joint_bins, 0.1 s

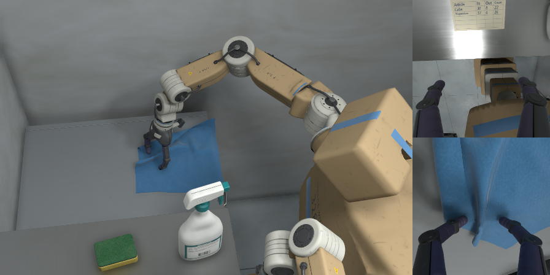R joints 99 58 -117 77 -53 9 -6, 476 -461 727, 23 11 -97, -48 88 -1, 55, tips 0 -32 145, 0 40 147. L joints 137 22 -86 122 -83 45 -75, 272 149 999, 0 0 -100, 0 -100 0, 126, tips 0 75 146, 0 -74 147. Torso joints 375. Camera 489 524 2074, -11 -61 -78, -99 14 3

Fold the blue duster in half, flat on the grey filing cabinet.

128 128 128 129 128 128 128 42 128 114 131 128 147 132 128 128 128 128 128 128 128 255 128 128 128 128 128 128 128
